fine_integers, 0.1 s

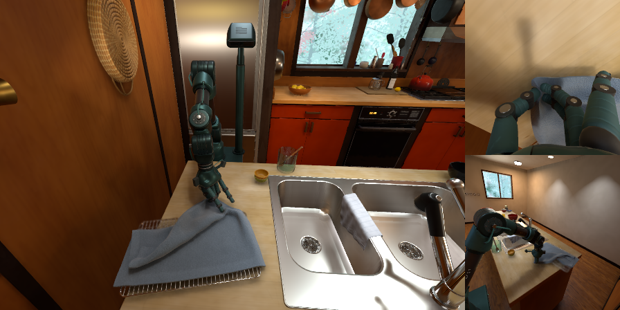R 561 78 941, 6 8 -100, 57 81 10, 0, tips 0 -13 143, 35 92 138, 12 4 145, -12 5 146, -35 97 134. Camera 1212 213 1552, -85 -5 -52, -7 100 0
56126,7823,94087,9366,29615,1453,0,0,-1316,14339,3454,9190,13799,1151,375,14493,-1152,541,14564,-3454,9676,13392

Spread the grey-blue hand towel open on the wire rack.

56164,7916,94987,9402,29620,1431,0,0,-244,13899,3455,9064,13889,1151,-312,14222,-1152,-287,14212,-3455,8976,13892
